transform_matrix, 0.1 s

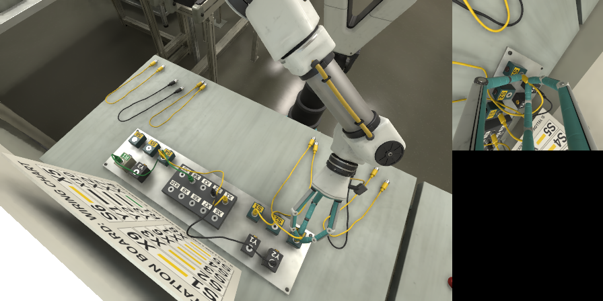R 633 90 71, 69 0 -72, 72 -7 69, 12, tips 0 -22 199, 6 4 200, -6 5 200. Base. Camera 772 -46 688, -40 -22 -89, -45 89 -2
matrix: 0.052 0.722 0.690 0.633 0.997 -0.071 -0.001 0.090 0.048 0.688 -0.724 0.071; gripper: 0.012; thumb: 0.000 -0.022 0.199; index: 0.006 0.004 0.200; middle: -0.006 0.005 0.200
base: 0.000 0.000 0.000

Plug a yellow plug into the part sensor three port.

matrix: 0.053 0.723 0.689 0.635 0.997 -0.072 -0.001 0.090 0.049 0.688 -0.724 0.074; gripper: 0.007; thumb: 0.000 -0.021 0.199; index: 0.001 0.004 0.198; middle: -0.001 0.005 0.199
